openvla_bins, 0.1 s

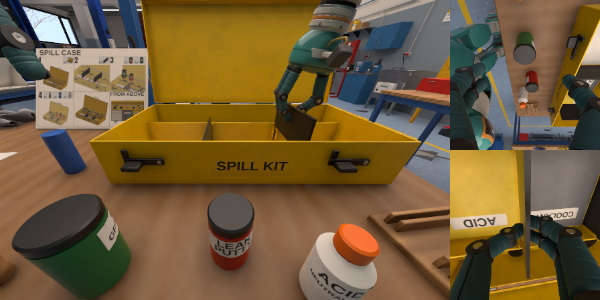R 148 -81 339, -15 80 58, -99 -11 -10, 0, tips 0 -8 144, 12 8 146, -12 7 146. L -179 -47 77, 26 85 46, 9 -50 86, 104, tips 0 62 145, 12 -60 146, -12 -60 146. Base. Head 0 30. Camera 1066, 0 -87 -50

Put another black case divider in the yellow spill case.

128 130 129 128 128 128 0 128 128 128 128 128 128 128 128 128 128 128 128 128 128 128 212 128 128 128 128 128 128 128 128 128 128 128 128 128 128
